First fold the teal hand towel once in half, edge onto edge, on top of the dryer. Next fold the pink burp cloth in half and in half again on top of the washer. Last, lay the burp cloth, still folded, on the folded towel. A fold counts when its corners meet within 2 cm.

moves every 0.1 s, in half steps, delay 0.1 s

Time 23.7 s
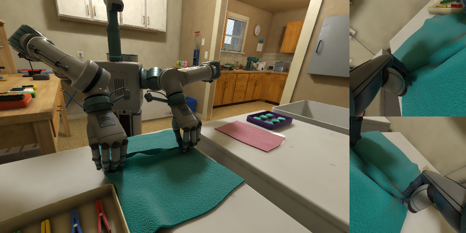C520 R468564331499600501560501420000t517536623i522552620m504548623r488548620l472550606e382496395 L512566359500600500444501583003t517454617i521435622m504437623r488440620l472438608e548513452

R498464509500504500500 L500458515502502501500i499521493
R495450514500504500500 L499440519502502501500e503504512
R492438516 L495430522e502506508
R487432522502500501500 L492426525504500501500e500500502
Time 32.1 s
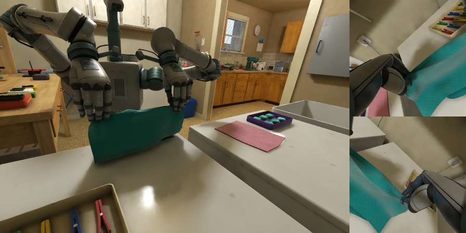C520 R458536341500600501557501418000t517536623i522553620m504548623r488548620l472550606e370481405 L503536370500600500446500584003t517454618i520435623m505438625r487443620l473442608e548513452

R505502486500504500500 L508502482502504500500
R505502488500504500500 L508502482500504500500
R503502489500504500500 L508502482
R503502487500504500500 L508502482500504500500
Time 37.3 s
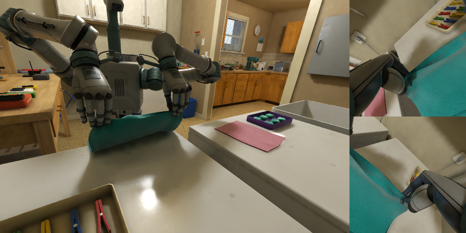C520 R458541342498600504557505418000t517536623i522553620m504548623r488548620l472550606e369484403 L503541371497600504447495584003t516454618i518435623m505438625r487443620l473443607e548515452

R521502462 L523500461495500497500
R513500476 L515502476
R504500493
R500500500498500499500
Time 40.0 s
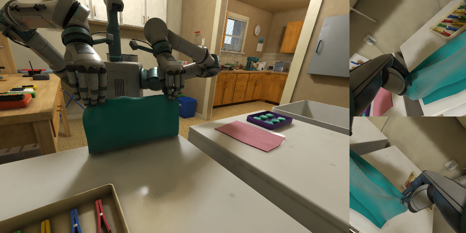C520 R454528345500600500560500420000t517536623i522553621m504548623r488548620l472550606e363481407 L498529376499600500442499582003t516454618i518435623m505438625r487443620l473443607e546508451

hold
hold
R500500500500496500500 L499492502500498500500
R498498500500494502500 L495484505500496500500
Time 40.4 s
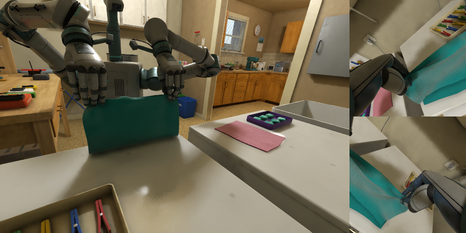C520 R454528345500600500560500420000t517536623i522553621m504548623r488548620l472550606e363481407 L498529376499600500442499582003t516454618i518435623m505438625r487443620l473443607e546508451

L495480505500494500500e494488491
R498498499502496500500 L495482503
L499490502500498500500
hold
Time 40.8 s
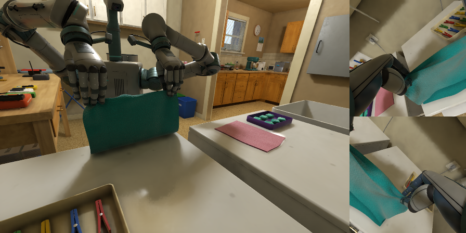C520 R454528346499600501563501422000t517536623i522553621m504548623r488548620l472550606e362481406 L497525377499600501440499580003t516454618i518435623m505438625r487443620l473443607e545506450

hold
hold
L500500500
hold
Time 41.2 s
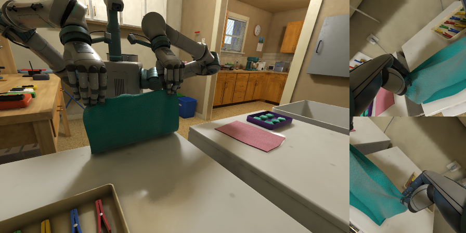C520 R454528345500600501563501423000t517536623i522553621m504548623r488548620l472550606e362482406 L497525377499600500440499580003t516454618i518435623m505438625r487443620l473443607e545505450

hold
hold
Re497508495
Re491526480
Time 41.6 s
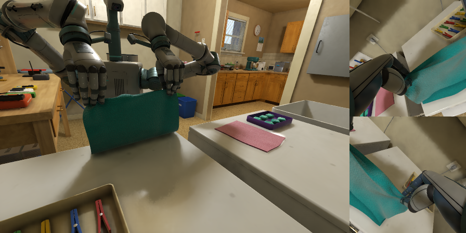C520 R454528345500600501563501423000t517536623i522553621m504548623r488548620l472550606e362482406 L497525377499600500440499580003t516454618i518435623m505438625r487443620l473443607e545505450

Re486542470
Re488548468
Re490550469
R498500500e495550470
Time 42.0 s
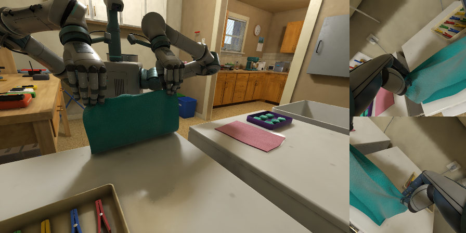C520 R454528345500600501563501423000t517536623i522553621m504548623r488548620l472550606e360489401 L497525377499600500440499580003t516454618i518435623m505438625r487443620l473443607e545505450

R498500500501500504500e501534479 L502500500510498506500
R500500498503500505500e510510491 L502502500522498513500
R502502500506498507500e517476510 L503502497528498520500
R502502501506498507500e519446528 L503504497528498522500
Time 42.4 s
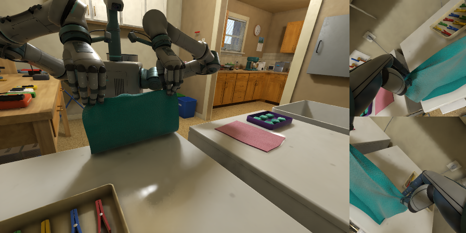C520 R454527345498600503563503423000t517536623i522553621m504548623r488548620l472550606e360496396 L496525377494600508439490579003t516455619i518436623m505438625r487443620l473443607e545504449

R500496500503502503500e517452527 L504502499530498521500
R498496500503504503500e511480512 L502502500530498521500r500502500
Re506498499 L500502500520500516500t505469480m500517492
R500502498 L500502498510500508500
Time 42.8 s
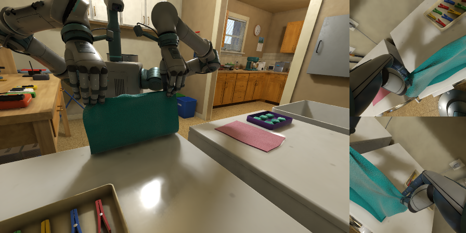C520 R454527346495600505563508422000t517536623i522553621m504548622r488548620l472550606e363489400 L497525378480595526442468575003t516455619i518436623m505438624r487443620l473443607e543502447

hold
hold
hold
hold
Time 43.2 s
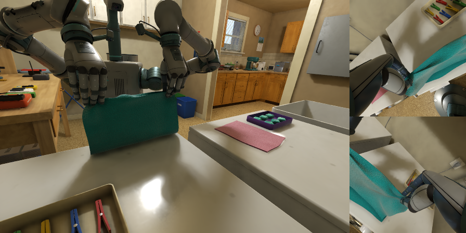C520 R454528346494600506562509422000t517536623i522553620m504548622r488548620l472550606e364489400 L496525378475591532444459572003t516456619i518437623m506438624r487444620l473443607e543502446

hold
hold
hold
hold
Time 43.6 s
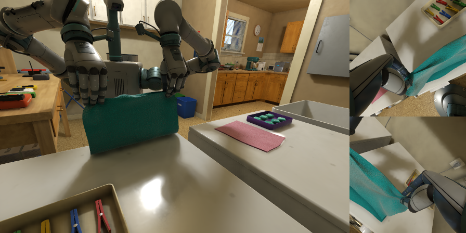C520 R454528346494600506562509422000t517536623i522553620m504548622r488548620l472550606e364489400 L496525378475591532444459572003t516456619i518437623m506438624r487444620l473443607e543502446

hold
R500504494500500498500 L506508492500504500500
R501510487 L510518483500506498500
R502514485497502497500 L511522479498506499500
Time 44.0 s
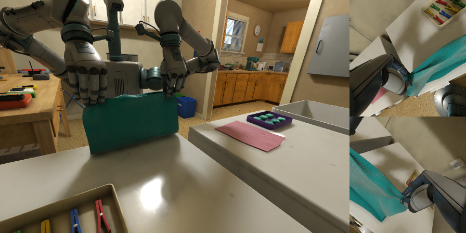C520 R454528345495600506562508422000t517536623i522553621m504548622r488548620l472550606e364489400 L497526377476591532445460573003t516456619i518437623m506438624r487444620l473443607e543502446

R502516485 L509524479498504499500
R503518487497500497500 L510522483495502497500
R505520486497500497500 L511524485493502496500
R507520486498500499500 L509524487490500494500
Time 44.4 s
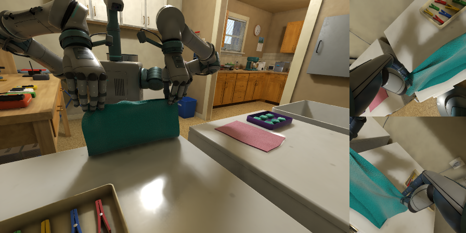C520 R455531342497600505562506421000t517536623i522553621m504548623r488548620l472550606e364491399 L499531373478592531446462575003t516456619i518436623m506438624r487444620l473443607e543504445

R509522485498500499500 L509526487490500494500
R509524485 L509526487488500493500
R509522485 L508524490487500491500
R506512490498500500500 L503516495
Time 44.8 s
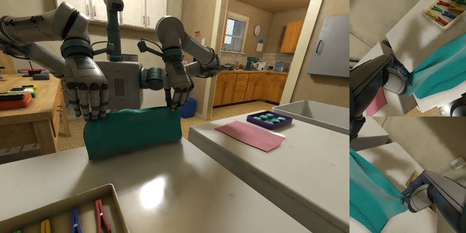C520 R457536339498600503562504421000t517536623i522553621m504548623r488548620l472550606e365494397 L501536370483595525445470578003t516455619i518436623m506438624r487444620l473443607e545508445

L502508500
L502500501498500500500
hold
L500500500
